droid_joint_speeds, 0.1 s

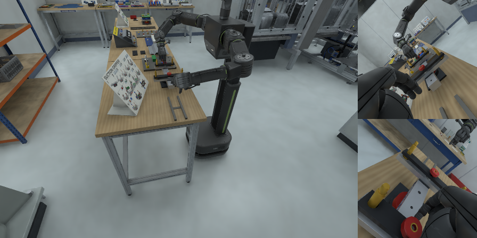R joints 96 56 -113 108 121 -46 -56, 444 -151 1010, -2 2 -100, 0 100 2, 20, tips 13 17 105, 12 62 106, 5 38 58, -8 35 52, -18 34 47. L joints 82 77 -91 82 147 -81 -95, 445 355 1070, 0 -34 -94, 0 94 -34, 52, tips 13 -7 105, 20 -71 106, 6 -72 105, -9 -34 55, -18 -33 50. Torso joints 806. Base. Camera 655 1177 1595, -19 -71 -67, -97 23 2

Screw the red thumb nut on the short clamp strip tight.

[-0.01, -0.01, 0.00, -0.01, 0.00, 0.00, -0.01, 0.74, -0.066, 0.025, -0.002, 0.064, -0.020, 0.000, 0.000, 0.000, 0.000, 0.000, 0.000, 0.000, 0.000, 0.000, 0.000, 0.00, 0.00, 0.00, 0.00, 0.00, 0.00, 0.00, 0.35, 0.000, 0.000, 0.000, 0.000, 0.000, 0.000, 0.000, 0.000, 0.000, 0.000, 0.000, 0.000, 0.000, 0.000, 0.000, 0.000, 0.000, 0.000, 0.00]
